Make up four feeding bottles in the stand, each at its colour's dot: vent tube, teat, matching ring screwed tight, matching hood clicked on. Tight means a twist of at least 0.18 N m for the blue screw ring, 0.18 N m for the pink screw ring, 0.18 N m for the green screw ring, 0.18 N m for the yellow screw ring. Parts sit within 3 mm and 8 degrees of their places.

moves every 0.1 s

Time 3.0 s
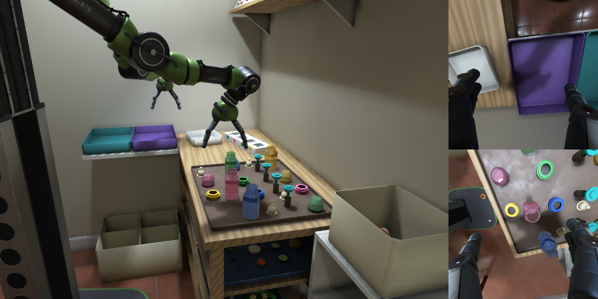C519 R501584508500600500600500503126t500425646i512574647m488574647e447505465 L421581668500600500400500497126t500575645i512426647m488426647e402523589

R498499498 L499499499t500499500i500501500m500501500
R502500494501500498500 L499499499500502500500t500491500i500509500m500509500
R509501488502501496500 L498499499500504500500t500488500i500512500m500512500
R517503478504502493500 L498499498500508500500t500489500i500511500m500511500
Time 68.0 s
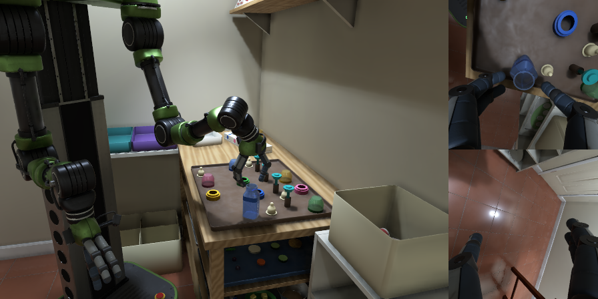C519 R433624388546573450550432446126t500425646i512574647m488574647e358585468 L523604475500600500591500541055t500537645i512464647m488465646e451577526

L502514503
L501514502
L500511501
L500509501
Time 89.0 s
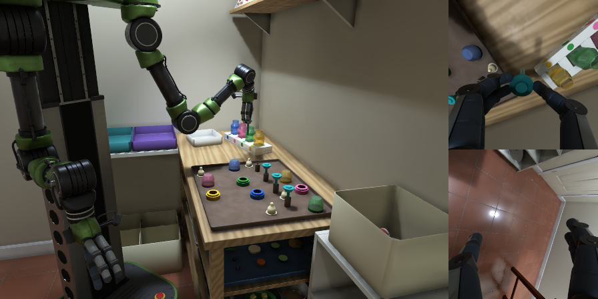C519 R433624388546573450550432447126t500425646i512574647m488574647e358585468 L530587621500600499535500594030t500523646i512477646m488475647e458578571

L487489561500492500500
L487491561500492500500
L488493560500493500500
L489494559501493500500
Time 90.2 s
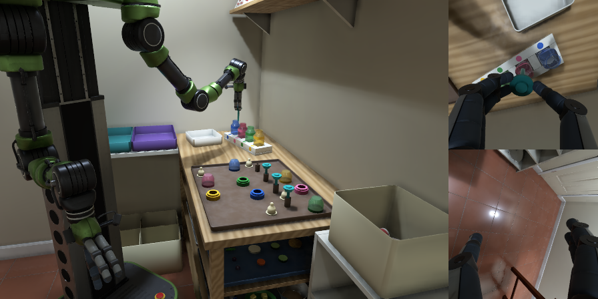C519 R433624388546573450550432447126t500425646i512574647m488574647e358585468 L521583683500600499514501599029t500523646i512477646m488475647e466560603

L489499555
L490500548501498499500
L493504535
L496508522501499499500
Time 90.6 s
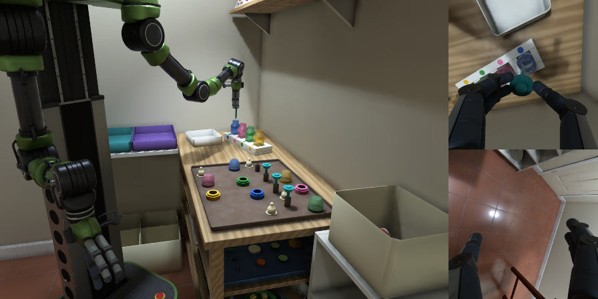C519 R433624388546573450550432447126t500425646i512574647m488574647e358585468 L518584698500600499512501599029t500523646i512477646m488475647e467552613

L497507511
hold
L499501501
hold
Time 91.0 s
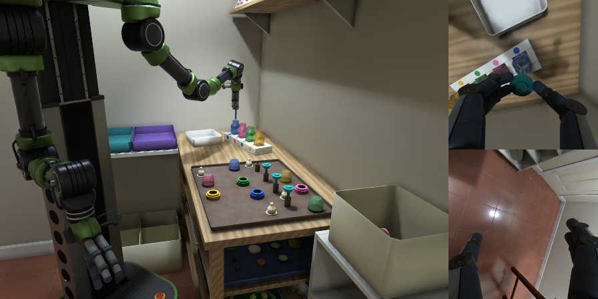C519 R433624388546573450550432447126t500425646i512574647m488574647e358585468 L518586700500600500511500599029t500523646i512477646m488475647e467550614

hold
L499499499
hold
L498501499
L498503499
L498504499499500499500
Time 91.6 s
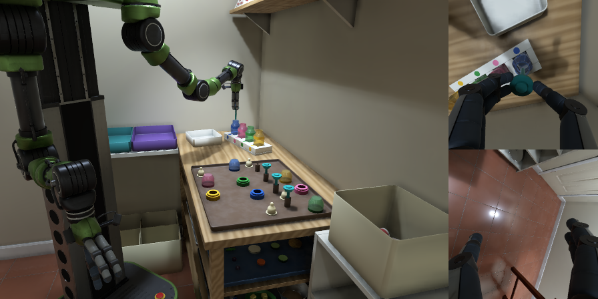C519 R433624388546573450550432447126t500425646i512574647m488574647e358585468 L518587700501600500511500599029t500523646i512477646m488475647e467551614

L499505500
L499505500
L499506500
L498506500500500499500
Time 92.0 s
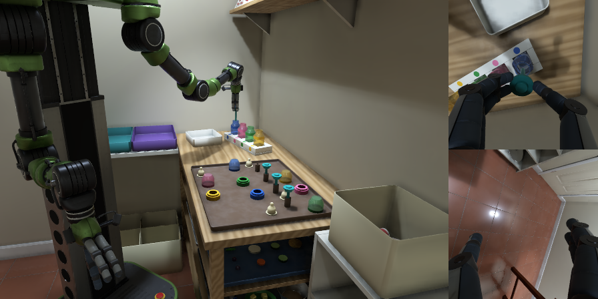C519 R433624388546573450550432447126t500425646i512574647m488574647e358585468 L518589700501600499511501599029t500523646i512477646m488475647e467551614

L498506500
L498506500
L499506500
L499506500
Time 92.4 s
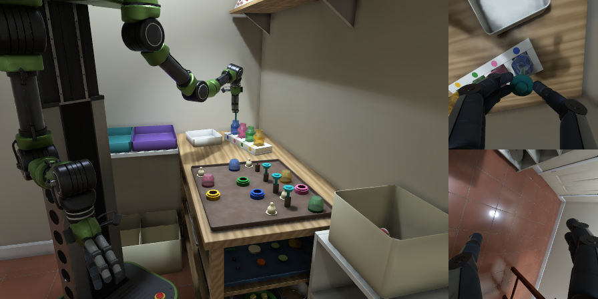C519 R433624388546573450550432447126t500425646i512574647m488574647e358585468 L518591700502600499511501599029t500523646i512477646m488475647e466552614

L499506500
L499507499
L499507499
L499507499
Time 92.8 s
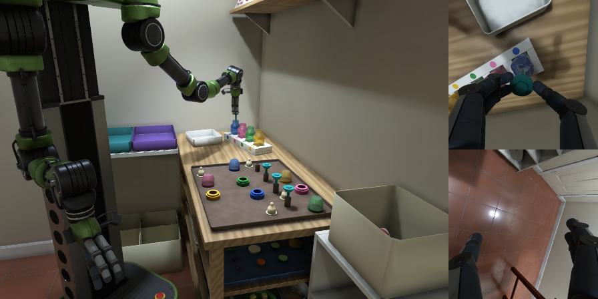C519 R433624388546573450550432447126t500425646i512574647m488574647e358585468 L518594700502600499511501599029t500523646i512477646m488475647e466552613

L499506499
L499506499
L499506499
L499506499
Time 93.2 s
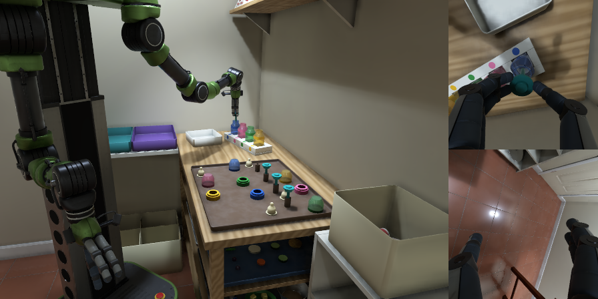C519 R433624388546573450550432447126t500425646i512574647m488574647e358585468 L518596700502600499511501599029t500523646i512477646m488475647e466552613

L499507500
L499507500
L499506500
L498506500
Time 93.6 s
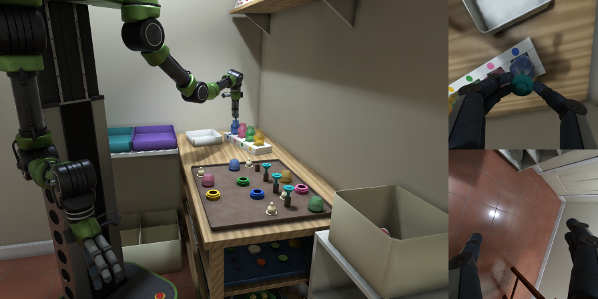C519 R433624388546573450550432447126t500425646i512574647m488574647e358585468 L518599700502600499511501599029t500523646i512477646m488475647e466553613

L498506500
L498506500
L499506500
L499506499
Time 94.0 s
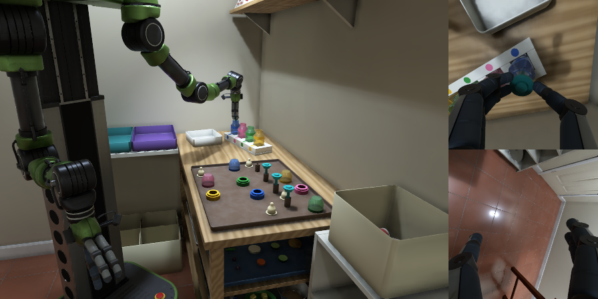C519 R433624388546573450550432447126t500425646i512574647m488574647e358585468 L518601700502600499511501599029t500523646i512477646m488475647e465553613

L499506499
L499506499
L499505499
L499504500
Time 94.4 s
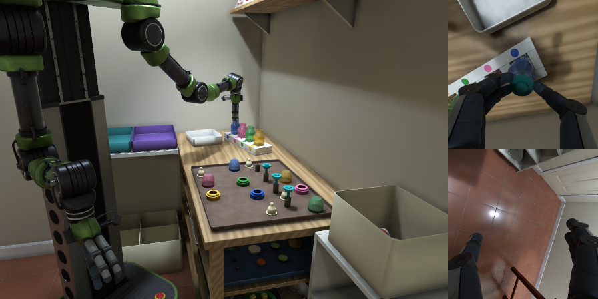C519 R433624388546573450550432447126t500425646i512574647m488574647e358585468 L518603700502600499511501599029t500523646i512477646m488475647e465553612

L499503500
L499502500
L499502499
hold
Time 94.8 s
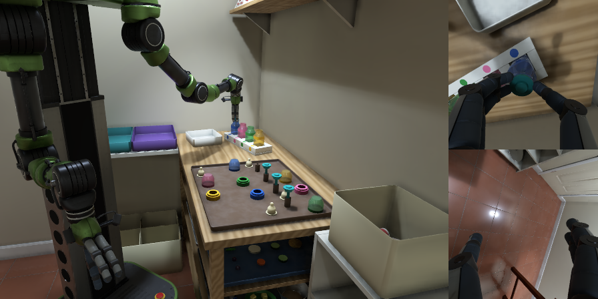C519 R433624388546573450550432447126t500425646i512574647m488574647e358585468 L519605700502600499511501599029t500523646i512477646m488475647e465553612

L498501499
L498501499
hold
L499501499
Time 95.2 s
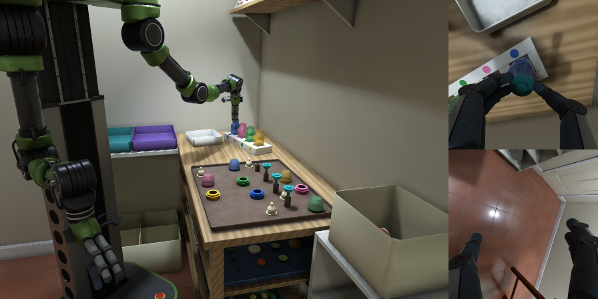C519 R433624388546573450550432447126t500425646i512574647m488574647e358585468 L518605700502600499511501599029t500523646i512477646m488475647e465553612

L499502500
L499499500
hold
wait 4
Lt500492498i500506498m500509498
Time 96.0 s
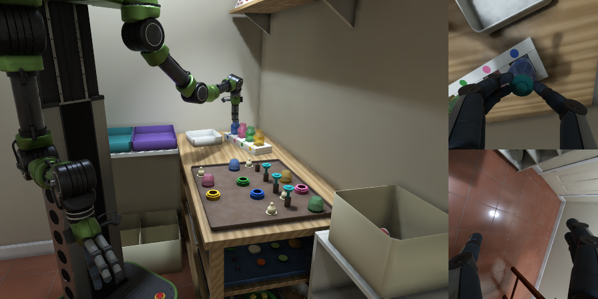C519 R433624388546573450550432447126t500425646i512574647m488574647e358585468 L518605700502600499511501599029t500523646i512477646m488475647e465553612

Lt500497499i500502499m500503499
Lt500501500i500499500m500499500
Lt500502500i500498500m500498500
Lt500503500i500497500m500497500
Lt500504500i500496500m500496500
Lt500512500i500489501m500490500
Lt500510500i500491501m500492500
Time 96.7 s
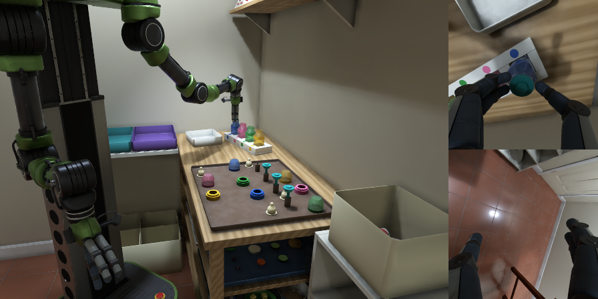C519 R433624388546573450550432447126t500425646i512574647m488574647e358585468 L518605700502600499511501599041t500529646i512472646m488470647e465553612

Li500493500m500495499
hold
L499498499
L498490499
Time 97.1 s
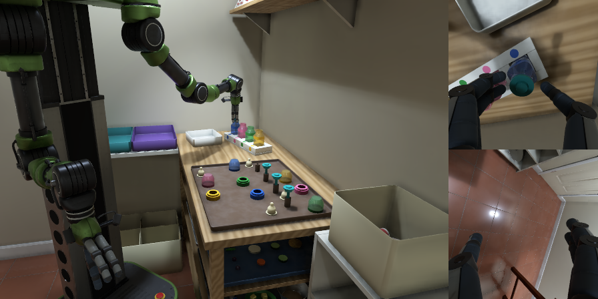C519 R433624388546573450550432447126t500425646i512574647m488574647e358585468 L518605700502600499511501599053t500536646i512465646m488465646e465553612

L499480498
L501472489
L505470476500501500500
L510478460500503500500
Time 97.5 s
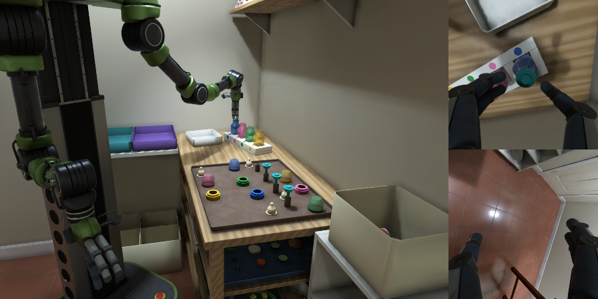C519 R433624388546573450550432447126t500425646i512574647m488574647e358585468 L519598697502600499511501599054t500536646i512465646m488465646e465555611

L515487447500504500500
L516496439499505500500
L517499435499505500500
L516500435499505500500
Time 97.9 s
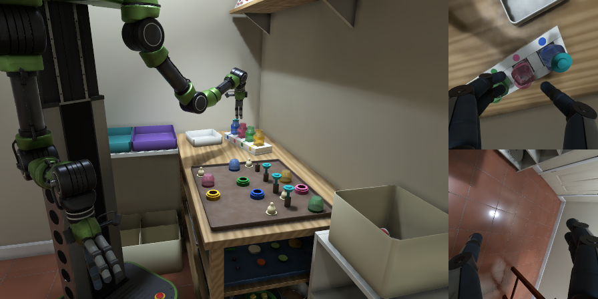C519 R433624388546573450550432446126t500425646i512574647m488574647e358585468 L524595678502600499516500599054t500536646i512465646m488465646e465564599

L515500435500506501500
L514500436500506501500
L514500436500507500500
L515500436499507500500
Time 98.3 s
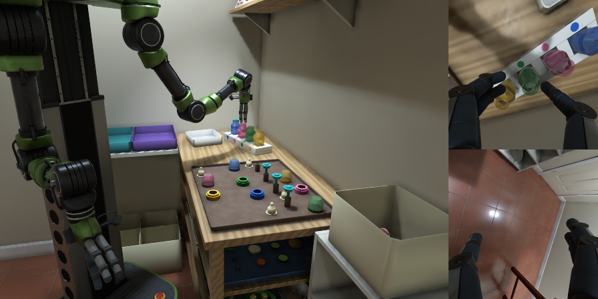C519 R433624388546573450550432447126t500425646i512574647m488574647e358585468 L529595657502600500523500597054t500536646i512465646m488465646e463571587

L515499436499507500500
L514499436499508500500
L513500435500508500500
L513501434500508500500
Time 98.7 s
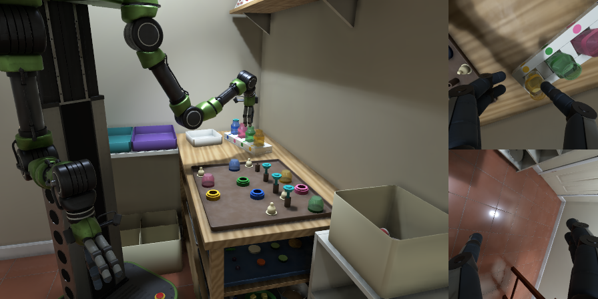C519 R433624388546573450550432447126t500425646i512574647m488574647e358585468 L535595635502600500532500595054t500536646i512465646m488465646e461575577

L513502434500508500500
L512503434499509500500
L509504434499510501500
L508505435500510500500
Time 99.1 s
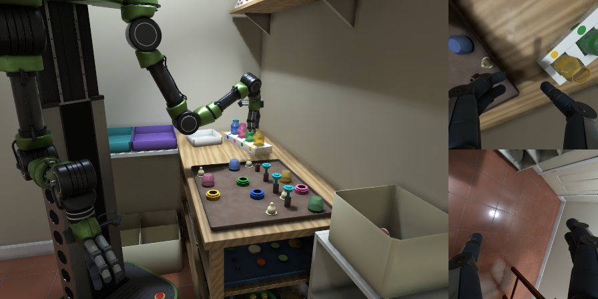C519 R433624388546573450550432447126t500425646i512574647m488574647e358585468 L539597613501600500541500591054t500536646i512465646m488465646e459578568

L507506436500510500500
L506506435500510500500
L506506435499510500500
L505506434499511500500
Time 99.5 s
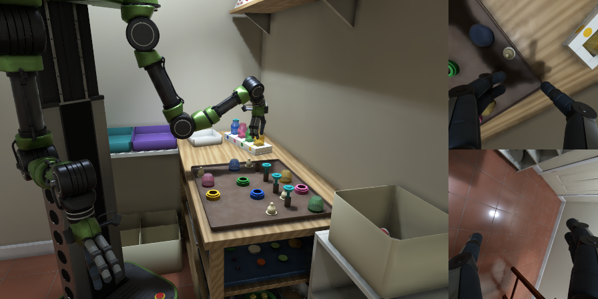C519 R433624388546573450550432447126t500425646i512574647m488574647e358585468 L541599591501600500551499586054t500536646i512465646m488465646e455580561

L505505434499511500500
L504505434500511500500
L504505434500511500500
L504506435500511500500
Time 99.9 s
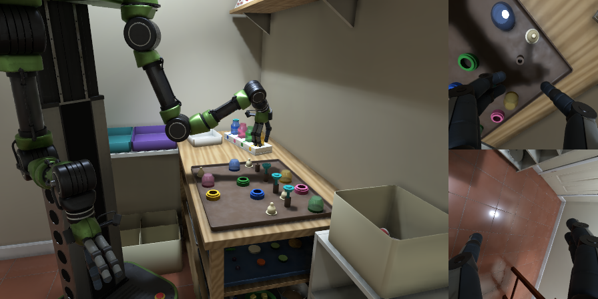C519 R433624388546573450550432446126t500425646i512574647m488574647e358585468 L543601572501600500561499580054t500536646i512465646m488465646e453581555

L505507438499511500500
L505512445499510500500
L505517454499508500500
L503521468
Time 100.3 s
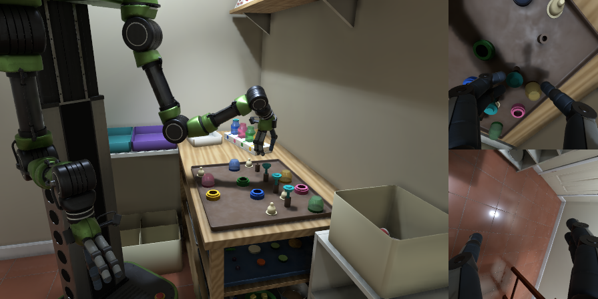C519 R433624388546573450550432446126t500425646i512574647m488574647e358585468 L545605550500600500571500571054t500536646i512465646m488465646e453581550

L501521483499503500500
L500516493
hold
L499503500500500500500
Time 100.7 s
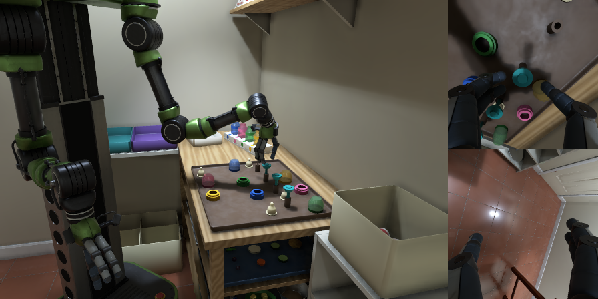C519 R433624388546573450550432446126t500425646i512574647m488574647e358585468 L545611545500600500572500569054t500536646i512465646m488465646e452581549

hold
hold
L499499500
L499500500
L499503501
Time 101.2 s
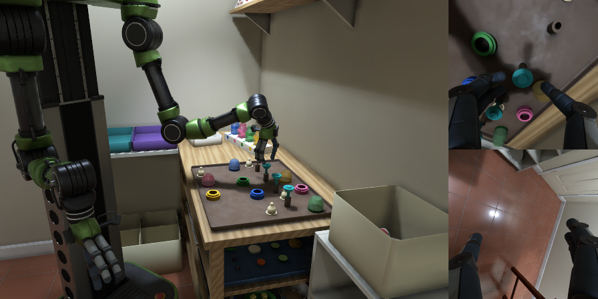C519 R433624388546573450550432446126t500425646i512574647m488574647e358585468 L545611545500600500572500569054t500536646i512465646m488465646e452581549

L499507501
L499512501
L499513500
L499512500
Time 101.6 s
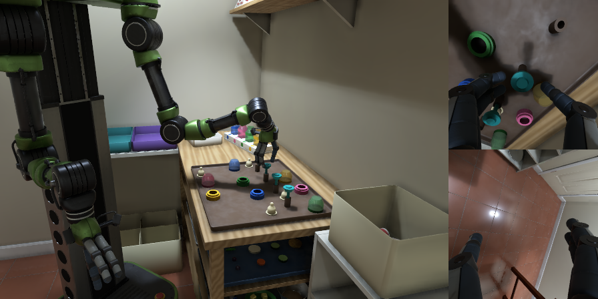C519 R433624388546573450550432446126t500425646i512574647m488574647e358585468 L545615546500600500572500569054t500536646i512465646m488465646e451582549

L499508501
hold
hold
L499500500
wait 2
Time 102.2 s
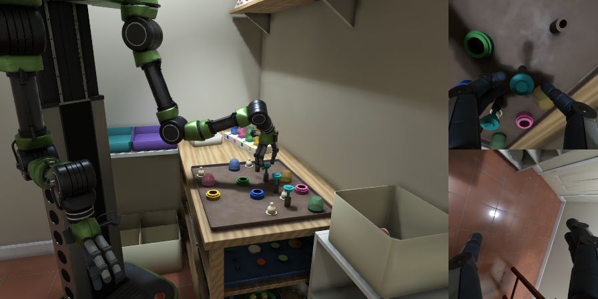C519 R433624388546573450550432446126t500425646i512574647m488574647e358585468 L545617546500600500572500569054t500536646i512465646m488465646e450582549

Lt500495500i500505500m500505500
hold
Lt500495499
Lt500494500i500505500m500505500
Lt500495500i500505500m500505500
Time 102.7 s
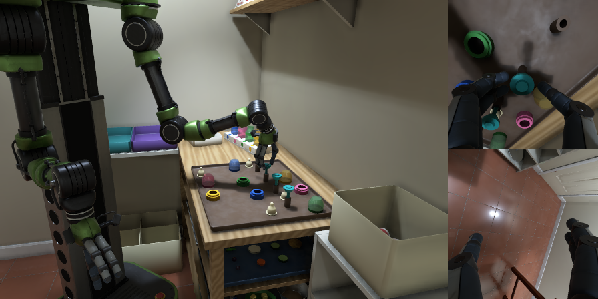C519 R433624388546573450550432446126t500425646i512574647m488574647e358585468 L545617546500600500572500569043t500531645i512470646m488470646e450582549

Lt500495500
Lt500495500i500505500m500505500
Lt500495500i500504500m500504500
Lt500495500i500504500m500504500
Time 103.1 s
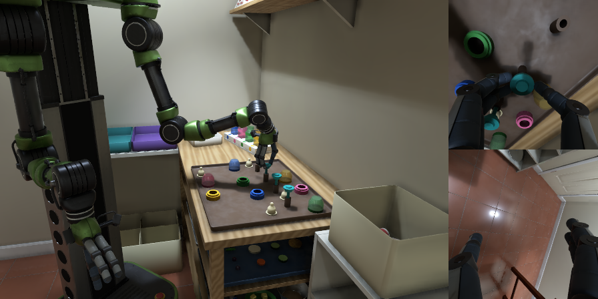C519 R433624388546573450550432446126t500425646i512574647m488574647e358585468 L545617546500600500572500569032t500525646i512475647m488475647e450582549

Lt500499500i500501500m500501500
Lt500495498i500503499m500503499
Lt500492497i500506498m500506498
Lt500490497i500507498m500508498
hold
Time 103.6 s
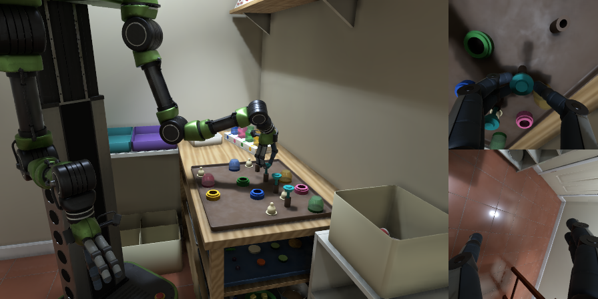C519 R433624388546573450550432446126t500425646i512574647m488574647e358585468 L545617546500600500572500569030t500523645i512476646m488476646e450582549

Li500508498
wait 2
L499490499
L499479499
L499462499
L498451502
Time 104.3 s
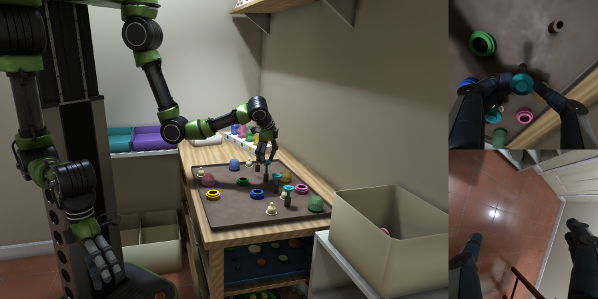C519 R433624388546573450550432446126t500425646i512574647m488574647e358585468 L545613545500600500572500569030t500523645i512476646m488476646e452581549

L496448515500498500500
L494453531500495500500
L491466547500492500500
L490478557500491500500
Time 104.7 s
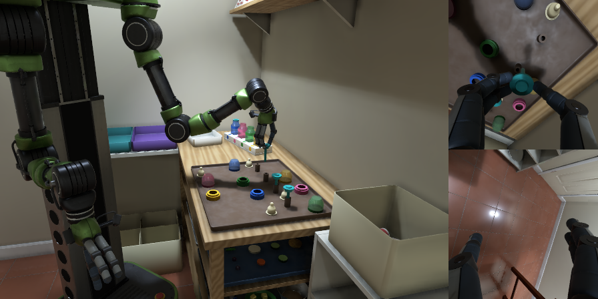C519 R433624388546573450550432446126t500425646i512574647m488574647e358585468 L544597551501600500570500571030t500523645i512476646m488476646e456580550

L489486563500490501500
L488489564500489501500
L488488564501489500500
L488488562501489500500
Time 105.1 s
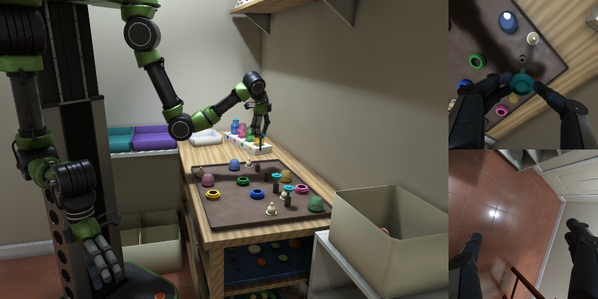C519 R433624388546573450550432446126t500425646i512574647m488574647e358585468 L541591574500600499560501580030t500523645i512476646m488476646e456580556

L489488562501489500500
L490487563501489500500
L490487564501490500500
L489486563500490500500
